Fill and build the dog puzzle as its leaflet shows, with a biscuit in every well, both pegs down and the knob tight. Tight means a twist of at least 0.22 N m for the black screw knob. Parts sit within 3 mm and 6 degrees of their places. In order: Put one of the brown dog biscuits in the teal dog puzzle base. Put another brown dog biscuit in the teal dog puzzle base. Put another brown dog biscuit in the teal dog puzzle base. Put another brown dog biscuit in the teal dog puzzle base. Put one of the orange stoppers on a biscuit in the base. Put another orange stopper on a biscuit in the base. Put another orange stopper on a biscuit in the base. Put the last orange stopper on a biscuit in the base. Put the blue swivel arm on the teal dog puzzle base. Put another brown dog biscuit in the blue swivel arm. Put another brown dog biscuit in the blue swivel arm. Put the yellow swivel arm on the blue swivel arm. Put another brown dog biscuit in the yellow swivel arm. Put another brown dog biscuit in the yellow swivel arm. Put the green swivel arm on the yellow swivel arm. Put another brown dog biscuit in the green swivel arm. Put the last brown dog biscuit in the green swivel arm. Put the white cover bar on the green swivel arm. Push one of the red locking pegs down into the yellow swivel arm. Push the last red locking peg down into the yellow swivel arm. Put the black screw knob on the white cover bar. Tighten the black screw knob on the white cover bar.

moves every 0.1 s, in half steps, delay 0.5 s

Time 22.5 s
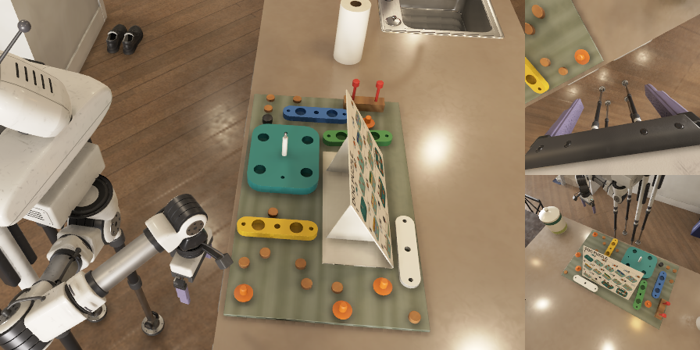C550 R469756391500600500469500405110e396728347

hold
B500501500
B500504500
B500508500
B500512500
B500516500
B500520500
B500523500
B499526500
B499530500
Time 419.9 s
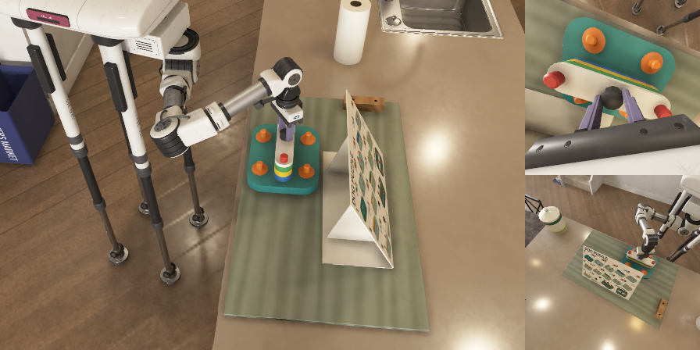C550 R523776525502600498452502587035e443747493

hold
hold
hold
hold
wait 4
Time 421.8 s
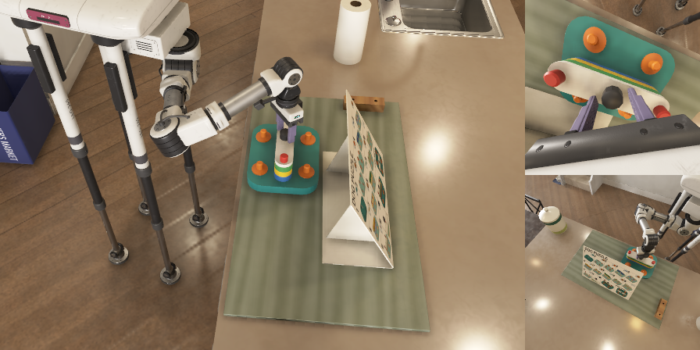C550 R523775524502600498451502587054e443745493

R485468546502500501509
R487476536
R492482528
R497490514
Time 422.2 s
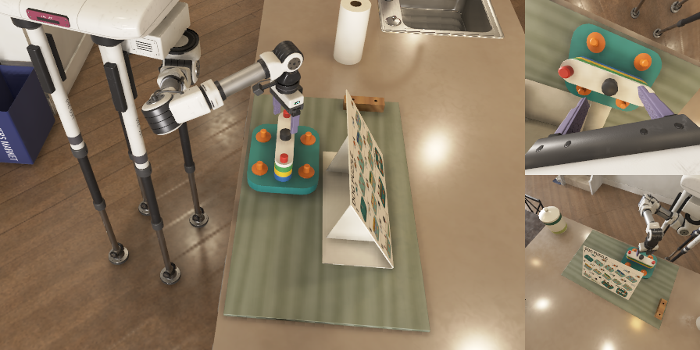C550 R522762527501600499451501587087e440728497

hold
R500500500
hold
hold
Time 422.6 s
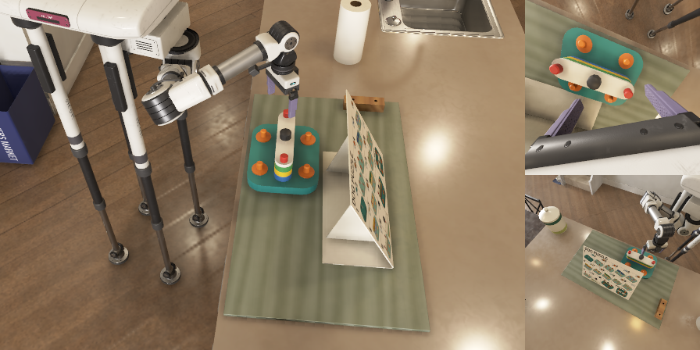C550 R519754537501600500450500587110e441723499

hold
hold
hold
hold
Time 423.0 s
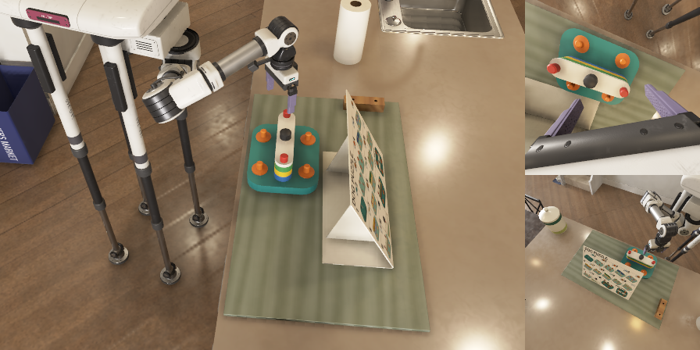C550 R519753538501600500451500587110e441722500

hold
hold
hold
hold
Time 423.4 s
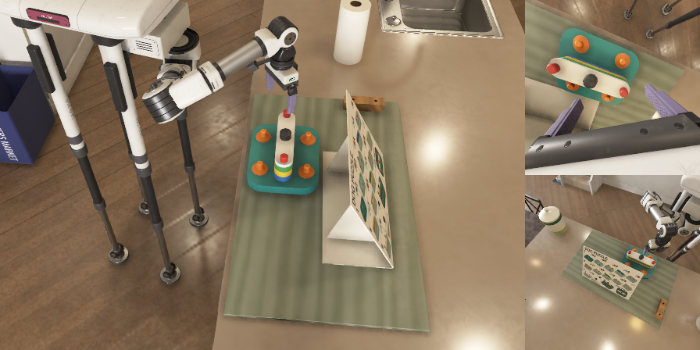C550 R519753538501600500451500587110e441722500

hold
hold
hold
hold
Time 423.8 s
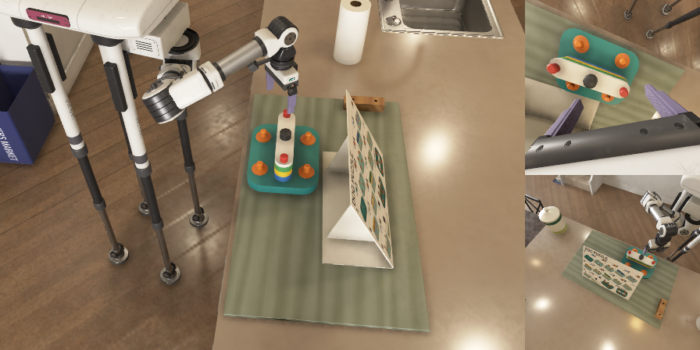C550 R519753538501600500451500587110e441722500

done
